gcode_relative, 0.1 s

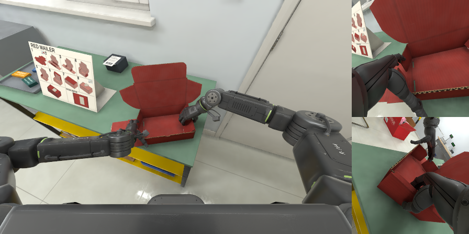R 489 -65 802, 9 1 -100, -14 99 0, 32, tips 12 19 104, 18 63 105, 3 63 105, -11 63 102, -23 59 92. L 420 155 813, 17 -33 -93, -89 -46 0, 81, tips 11 32 89, 19 -109 90, 3 -112 90, -11 -111 88, -26 -105 70. Base. Head 0 54. Camera 126 0 1363, 58 0 -81, 0 -100 0

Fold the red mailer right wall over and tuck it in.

T1 G91 G1 X0.0 Y0.0 Z0.0 A0.0 B0.0 C0.0 S31.5
T2 G91 G1 X0.2 Y0.1 Z-1.1 A0.4 B-0.7 C-0.1 S80.6
